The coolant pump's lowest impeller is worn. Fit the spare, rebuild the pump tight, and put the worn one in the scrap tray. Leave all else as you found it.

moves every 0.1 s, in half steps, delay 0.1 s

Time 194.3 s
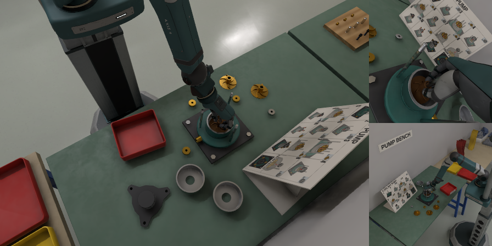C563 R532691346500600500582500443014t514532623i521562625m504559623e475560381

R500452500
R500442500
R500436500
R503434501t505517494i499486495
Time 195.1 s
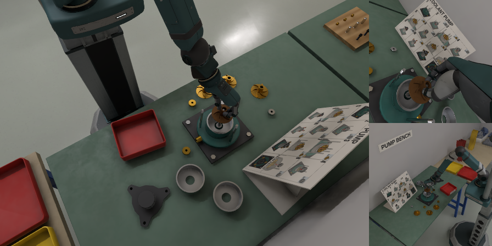C563 R532668346500600500582500443013t514533623i521563625m504559623e465543388

R498454501
R500472500
hold
hold
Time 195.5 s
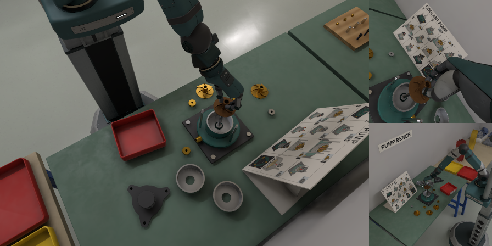C563 R532659346500600500582500443013t515533623i521563625m504559623e461538391

hold
R487496501500502500500
R474494499
R467496498500504500500
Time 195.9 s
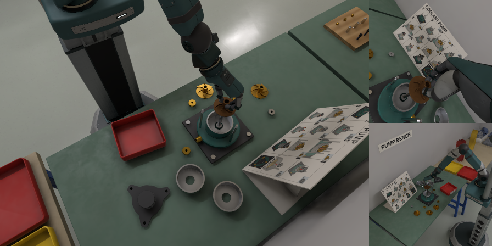C563 R532659346500600500582500443013t515533623i521563625m504559623e460537391

R466498496500506500500
R467498493500506500500t505517494
R464498495500504500500
R455498494500506500500
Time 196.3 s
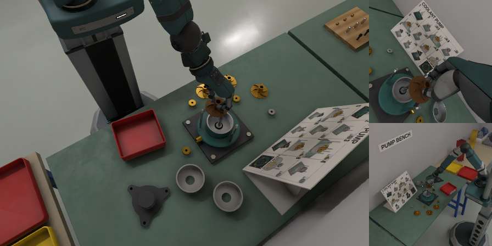C563 R525658345500600500580500440013t515533623i521563625m504559623e457535391

R443498492500508500500
R426502490501512502500
R410508489500516500500
R402518490500518500500
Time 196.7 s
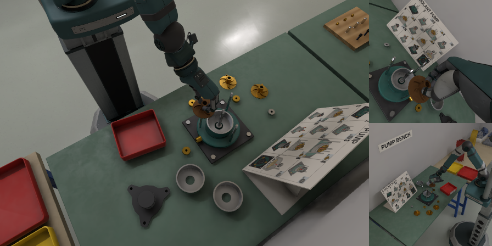C563 R513658344500600500576500435013t516533624i521563625m504559623e452532391

R400530491501518502500
R404540489501518502500
R407546486499518503500
R407550486498518501500
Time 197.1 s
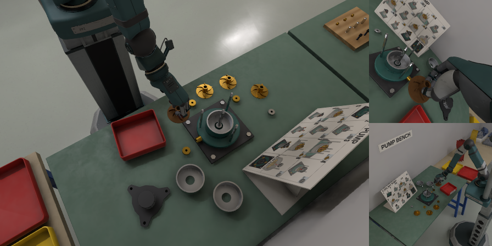C563 R492664342500600500567500426013t516533624i521563625m504559623e446531387

R407554486500520500500
R410556487501522502500
R413556486501522502500
R421550489498520501500
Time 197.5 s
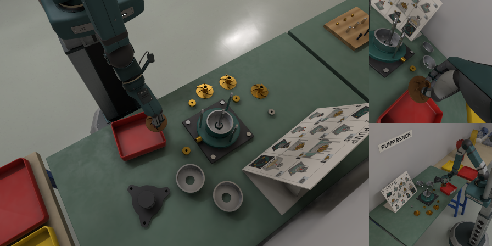C563 R473676340500600500555500416013t516533624i521563625m504558623e444537376

R433542491498516501500
R448530494499512503500t502517494i499485495m501500500
R464520496501508502500
hold
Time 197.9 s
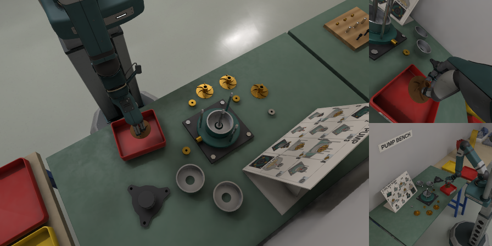C563 R460685338500600500544500410013t516533624i521563625m504559623e442545366

R493502498500502500500
hold
hold
R498512501
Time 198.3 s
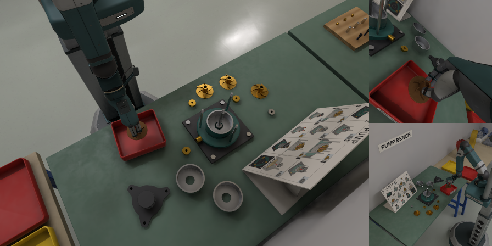C563 R457687338500600500542500409013t516533623i521564625m505559623e441546364

R497528503
R497544503
R498552501
R498546501
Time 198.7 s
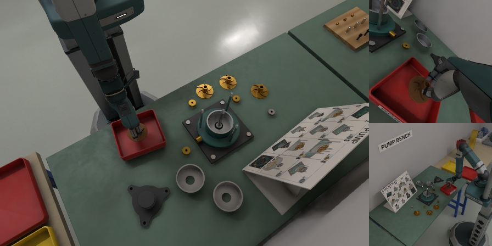C563 R457692338499600500542500409013t516533623i521564625m505559623e442551361

R500532500
R500522500
R500516500
R500510500
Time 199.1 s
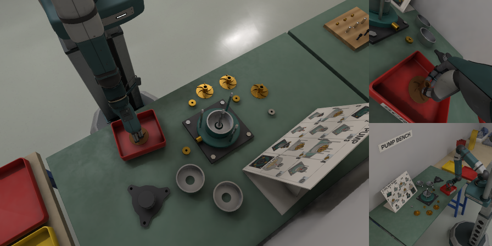C563 R457700338499600500542500409013t516533623i521564625m505559623e445560356

hold
hold
Rt501508498i499492498
R500500500t501500500i500499500
Rt500498500i500502500m500502500
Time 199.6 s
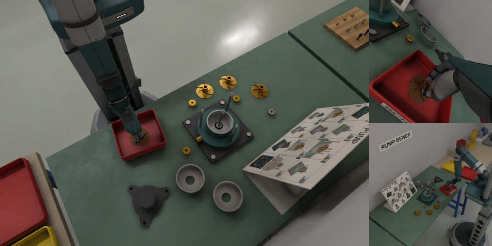C563 R457702338500600500542500409014t516532624i521564625m505559623e445561355

R500500500t500496500i500504500m500505500
Rt500489500i500511500m500513501
Rt500488500i500511500m500513502
Rt500491500i500506500
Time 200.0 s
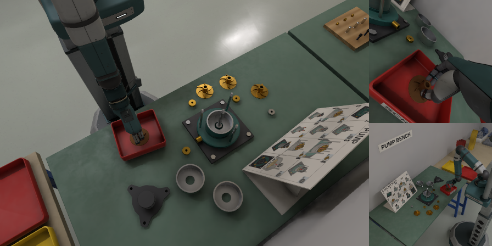C563 R457702338500600500542500409029t516525624i521571625m505567624e445561355

Rm499504501
Rt500499500
hold
R500498500
hold
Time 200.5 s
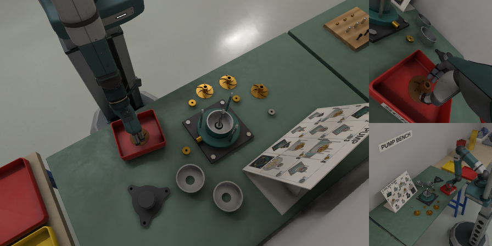C563 R457702338499600500542500409040t515519624i521574625m504573625e445561355

R498488501
R500472500
R503454501
R508440503499498498500
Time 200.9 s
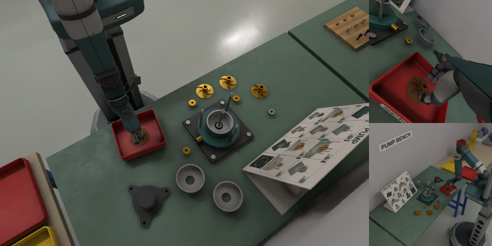C563 R457697338500600500542500409040t515519624i521574625m504573625e444558357

R526438512500492500500
R551442521500484500500
R570446531500478500500
R581448538500474500500
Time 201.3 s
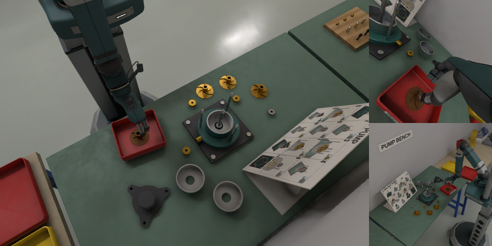C563 R464684341500600500550500413040t515519624i521574625m504573625e444545367

R588448539500472500500
R590448541502474499500
R595450541502474499500
R597452540502474499500
